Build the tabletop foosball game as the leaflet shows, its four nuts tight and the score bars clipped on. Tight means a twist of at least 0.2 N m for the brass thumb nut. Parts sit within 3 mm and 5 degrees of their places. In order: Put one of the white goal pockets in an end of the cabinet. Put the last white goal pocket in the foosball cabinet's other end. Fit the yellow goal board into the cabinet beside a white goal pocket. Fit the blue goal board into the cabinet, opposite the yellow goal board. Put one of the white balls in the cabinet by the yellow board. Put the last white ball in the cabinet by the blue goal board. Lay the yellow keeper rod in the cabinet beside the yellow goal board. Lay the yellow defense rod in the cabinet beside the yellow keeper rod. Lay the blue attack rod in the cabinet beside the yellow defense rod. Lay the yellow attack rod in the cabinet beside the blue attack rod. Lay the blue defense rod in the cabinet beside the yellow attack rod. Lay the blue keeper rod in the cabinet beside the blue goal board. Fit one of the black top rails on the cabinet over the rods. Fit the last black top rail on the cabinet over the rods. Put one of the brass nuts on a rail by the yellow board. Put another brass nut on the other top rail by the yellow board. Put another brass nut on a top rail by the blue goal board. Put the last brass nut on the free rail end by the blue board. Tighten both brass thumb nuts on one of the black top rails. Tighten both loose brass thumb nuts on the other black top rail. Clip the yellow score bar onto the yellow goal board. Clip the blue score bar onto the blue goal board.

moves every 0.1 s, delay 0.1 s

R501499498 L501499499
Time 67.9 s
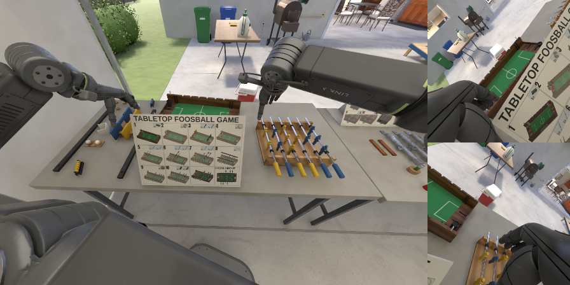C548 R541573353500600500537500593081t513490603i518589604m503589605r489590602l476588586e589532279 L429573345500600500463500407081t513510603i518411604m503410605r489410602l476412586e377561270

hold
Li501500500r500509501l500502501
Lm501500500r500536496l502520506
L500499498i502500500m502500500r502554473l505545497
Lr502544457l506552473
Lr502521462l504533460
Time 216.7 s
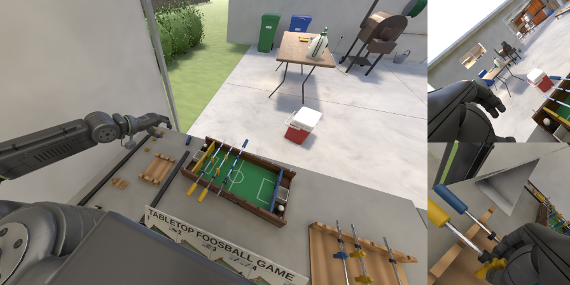C548 R610650229500600500407500537009t512528604i520549605m505550605r492534551l482533546e618549181 L451598353527591530439541432035t513484604i520437606m505437605r492467556l482467550e376559268

R499433503
R498427508r500501498l500501499
R494431520
R487442535500502500500
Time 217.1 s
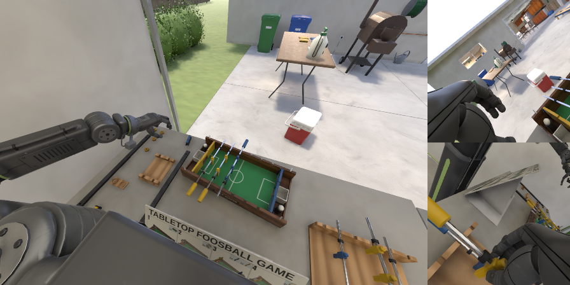C548 R610629231501600500407500537009t512528604i521549605m505550605r492534549l482533544e612540173 L451598353527591530439541432035t513484604i520437606m505437605r492467556l482467550e376559269

R480458549
R474475559500503501500
R469488564500503501500r499501499l500501499
R464496566501504501500
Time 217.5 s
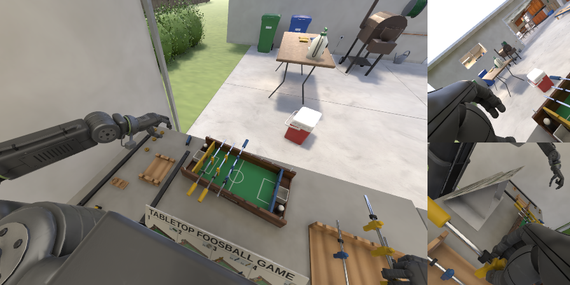C548 R604616246501600500408501539009t512528604i521549605m505550605r492535548l482534544e612538174 L451598353527591530439541432035t513484604i520437606m505437605r492467556l482467550e376559269

R458500564
R454501561501503501500
R450500557501503500500
R447499554
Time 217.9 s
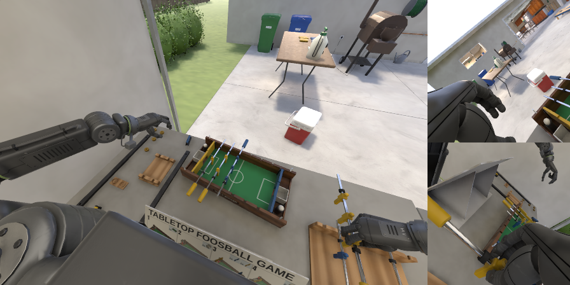C548 R591616267500600499409501542009t512528604i521549605m505550605r491535547l482535543e621550188 L451598353527591530439541432035t513484604i520437606m505437605r492467556l482467550e376559268

R444498552502503500500
R442498551e505541565
R442498550502502501500e499538569
R441497549501502501500e494533572
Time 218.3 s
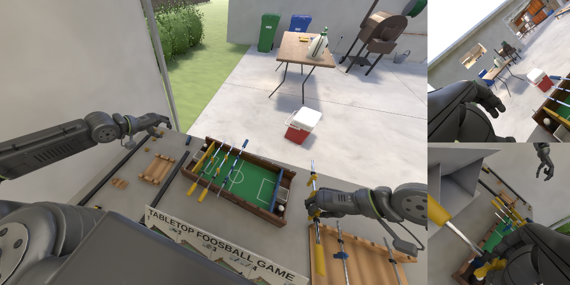C548 R573616284501600499411501545009t512528604i521549605m505550605r491535547l482535543e625564206 L451598353527591530439540432035t513484604i520437606m505437605r492467556l482467550e376559268

R440497548
R439497547501502500500
R439499546
R438499546502502500500
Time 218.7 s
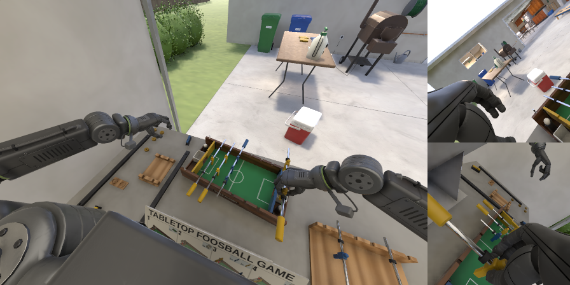C548 R555615300500600499411500546009t512528604i521549605m505550605r491535547l482535543e622575230 L451599353527591530439540432035t513484604i520437606m505437605r492467556l482467550e376559268

R439506545
R441516545501502500500
R448533539
R459548530501501500500e463525532
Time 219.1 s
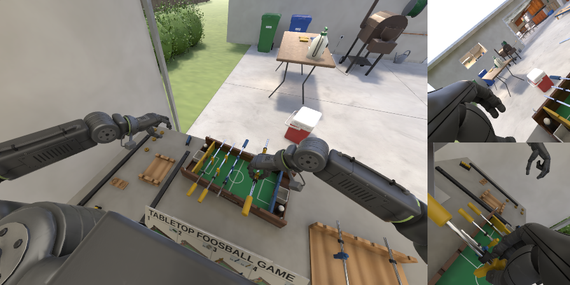C548 R536618315500600499412501548009t512528604i521549605m505550605r491535547l482535543e612582252 L451599352527591530439541432035t513484604i520437606m505437605r492467556l482467550e377559268

R472559520e471527516
R484565512e477527505
R493562506
R498552501
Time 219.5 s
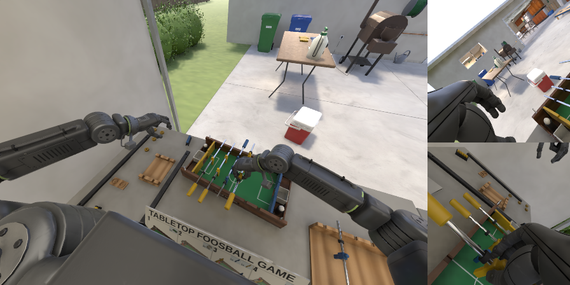C548 R527637322500600499413501549009t512528604i521549605m505550605r491535547l482535543e601590260 L451599352527591530439541432035t513484604i520437606m505437605r492467556l482467550e377559267

R501537499
hold
hold
hold
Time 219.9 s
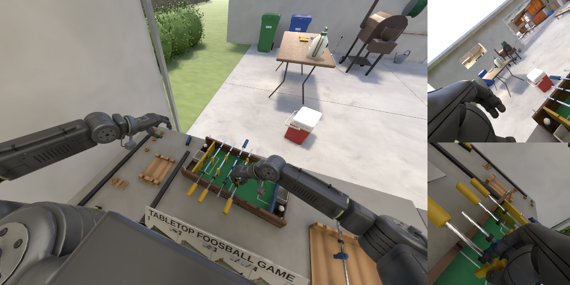C548 R526648323500600500413500549009t512528604i521549605m505550605r491535547l482535543e598595259 L451599352527591530439541432035t513484604i520437606m505437605r492467556l482467550e377559268

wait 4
R501499498
hold
hold
hold
R501498498500502500500
R502496497500503500500
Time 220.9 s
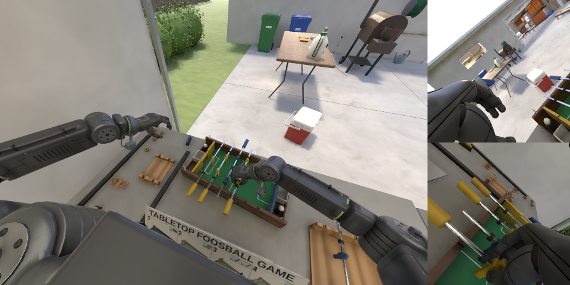C548 R527649322500600500413500549009t512528604i521549605m505550605r491535547l482535543e598596259 L451599352527591530439541432035t513484604i520437606m505437605r492467556l482467550e377559268

Rt504519493r500501500
hold
hold
hold
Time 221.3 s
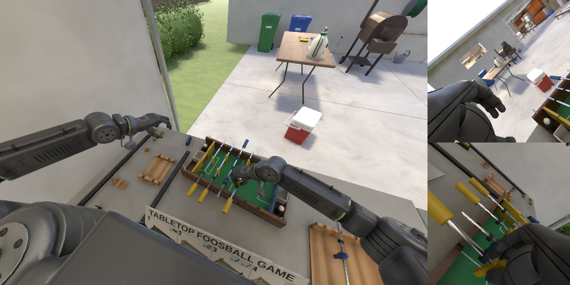C548 R527648322500600500414500551009t513528604i521549605m505550605r491536547l482535543e598596258 L451599352527591530439541432035t513484604i520437606m505437605r492467556l482467550e377559268

R501496499501500500500
R501495499502500499500
R501496499503499498500
R501500498504499498500
hold
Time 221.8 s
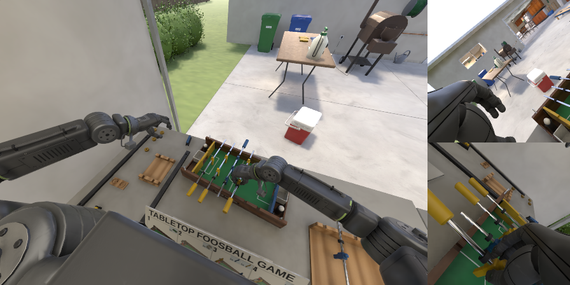C548 R527647322501600502414500551009t513528604i521549605m505550605r491536547l482535543e599595258 L451599352527591530439541432035t513484604i520437606m505437605r492467556l482467550e377559268

R501501498
hold
hold
R501501499500498500500
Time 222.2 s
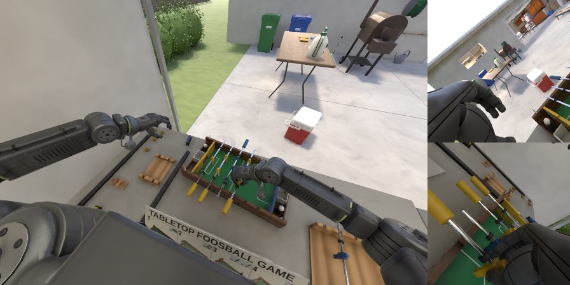C548 R527647322502600504413500550009t513528604i521549605m505550605r491536547l482535543e599596257 L451599352527591530439541432035t513484604i520437606m505437605r492467556l482467550e377559268

R501503499500497500500
R501504499
R501506499
R500506498
